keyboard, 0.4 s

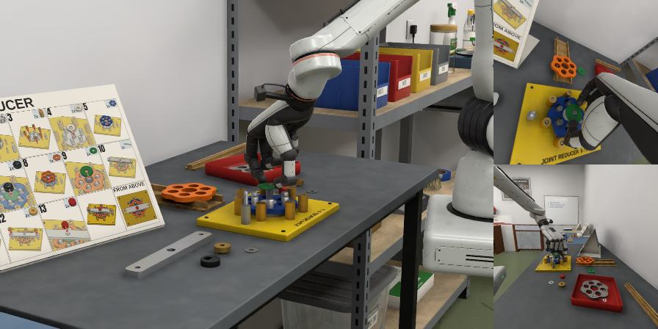R 50 437 1596, 4 100 -6, -51 7 86, 25, tips 23 33 155, 24 96 157, 9 63 92, -14 60 82, -31 58 74. Base. Camera 501, 0 24 97, 100 0 0

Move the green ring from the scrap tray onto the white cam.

> f9 x15
